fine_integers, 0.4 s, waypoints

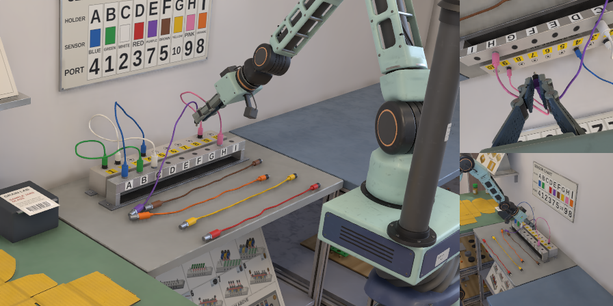R 632 -57 169, 70 1 -71, 0 100 1, 12. Base. Camera -614 1305 855, 59 -70 -39, -74 -67 9
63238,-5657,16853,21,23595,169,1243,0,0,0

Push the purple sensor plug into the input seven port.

67928,-5433,13371,-61,23587,180,0,-4,-5,-1
